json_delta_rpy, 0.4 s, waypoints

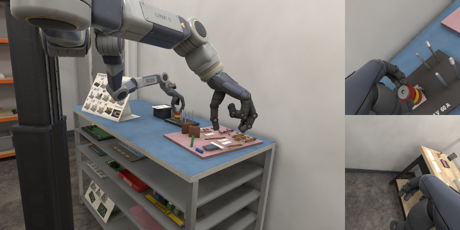R 492 -241 257, 1 0 -100, 100 0 1, 49, tips 15 14 125, 24 79 126, 6 78 125, -10 40 66, -21 40 60. L 382 660 80, 1 1 -100, -85 -53 -1, 31, tips 18 -25 124, 24 -70 125, 6 -72 125, -9 -40 61, -21 -39 55. Base. Camera 344 -817 428, 0 97 -25, 100 0 4

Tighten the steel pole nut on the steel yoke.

{"right": {"position": {"x": 0.8, "y": 0.2, "z": -0.3}, "thumb": {"thumb_x": 0.1, "thumb_y": -0.3, "thumb_z": 0.0}, "middle": {"middle_x": 0.0, "middle_y": -0.8, "middle_z": 0.0}, "little": {"little_x": -0.6, "little_y": 0.1, "little_z": -0.5}}, "left": {"position": {"x": 2.3, "y": -0.2, "z": 0.1}, "rotation": {"roll": 0.2, "pitch": -0.1, "yaw": 40.4}, "grip": 0.36, "thumb": {"thumb_x": -2.6, "thumb_y": 3.2, "thumb_z": 0.0}, "index": {"index_x": 0.0, "index_y": -1.6, "index_z": 0.0}, "middle": {"middle_x": 0.0, "middle_y": 0.1, "middle_z": 0.0}, "ring": {"ring_x": -1.0, "ring_y": -0.9, "ring_z": 4.0}, "little": {"little_x": -0.1, "little_y": 0.0, "little_z": 2.5}}}
